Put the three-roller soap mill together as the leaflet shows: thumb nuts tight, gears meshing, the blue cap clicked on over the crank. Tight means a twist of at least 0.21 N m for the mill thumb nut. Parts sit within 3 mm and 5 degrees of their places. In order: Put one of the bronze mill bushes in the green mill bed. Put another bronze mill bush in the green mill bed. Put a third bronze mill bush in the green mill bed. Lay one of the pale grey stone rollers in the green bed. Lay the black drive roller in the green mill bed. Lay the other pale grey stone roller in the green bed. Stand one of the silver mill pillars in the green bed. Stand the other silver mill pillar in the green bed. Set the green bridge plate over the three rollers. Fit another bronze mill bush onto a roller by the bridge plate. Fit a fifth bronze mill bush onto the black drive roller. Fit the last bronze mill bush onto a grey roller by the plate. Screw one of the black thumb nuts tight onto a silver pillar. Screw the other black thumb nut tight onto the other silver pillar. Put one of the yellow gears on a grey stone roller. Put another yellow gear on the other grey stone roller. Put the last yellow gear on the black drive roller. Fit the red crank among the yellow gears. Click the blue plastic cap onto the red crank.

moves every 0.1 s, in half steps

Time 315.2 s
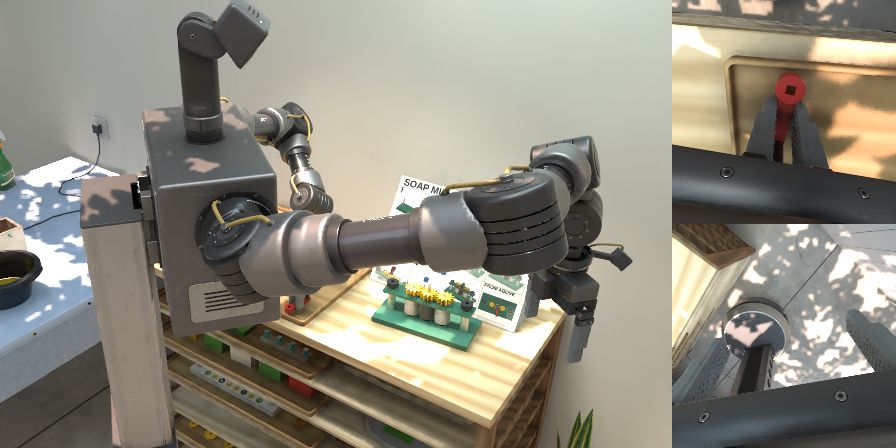C529 R587673463500600500529500404110e551596415 L478757603500600500429500571015e472656657

L535432492500550500500e544444492
L557432489500568502500
L577436486500576502500
L585442485500576500500
L589452481500576500500
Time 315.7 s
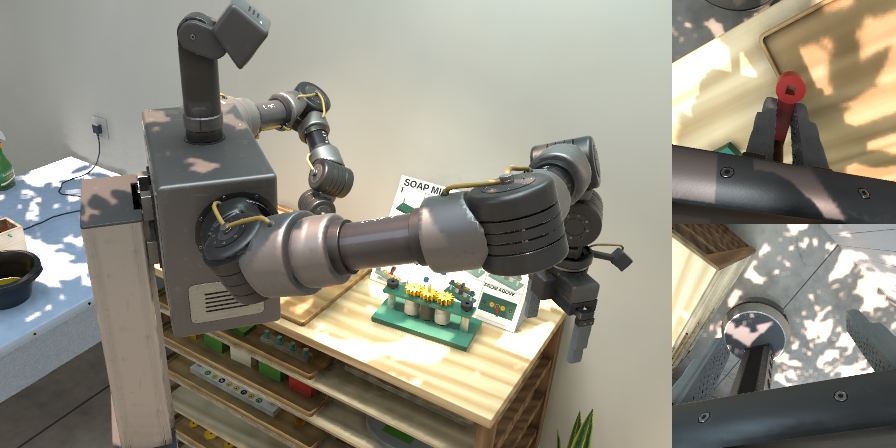C529 R587673463500600500529500404110e550596415 L493740600500600500479500598015e484642654

L591458477500576500500
L591464477500574500500e554458461
L591466479500574500500e550456461
L593468481500574498500
L597468481500576498500
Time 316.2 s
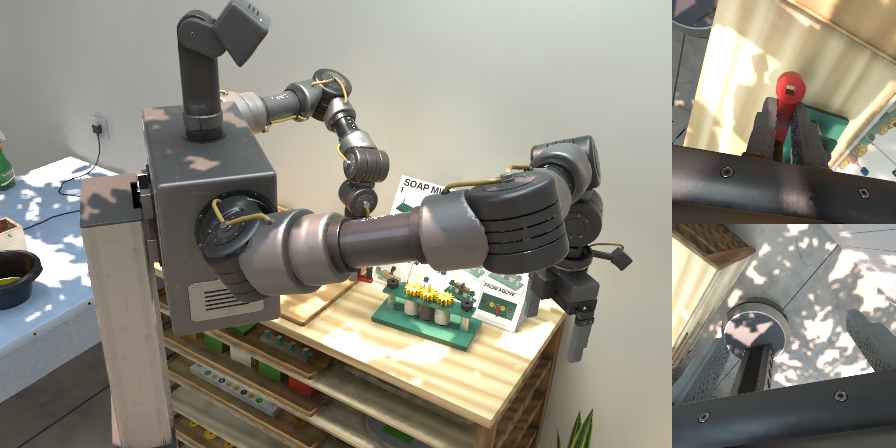C529 R587673463500600500529500404110e551596415 L517730595500600500544500590015e497632644

L597474481500576500500
L597478481500576500500
L597480481500578498500
L597482481500578498500
L593484483500580500500
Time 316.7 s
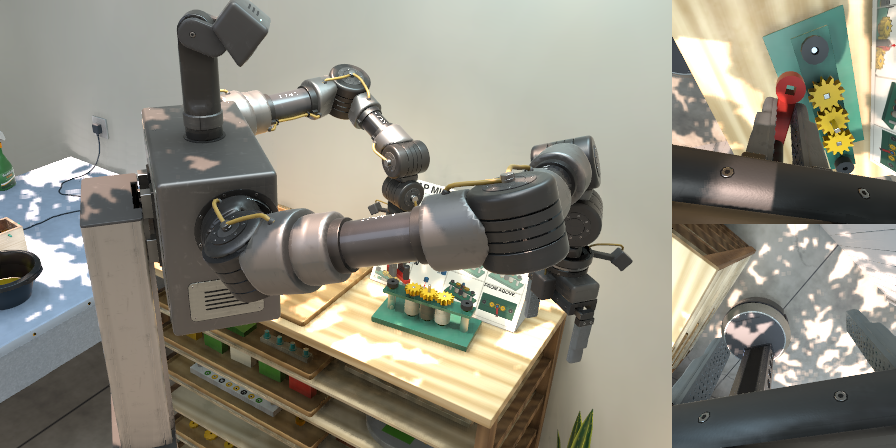C529 R587673463500600500529500404110e551596415 L542725590500600500591500541015e508626631

L587488483500582500500e540476436
L575496484500580498500e533480442
L557506487500572498500
L532522494500550500500
L512536499500528500500
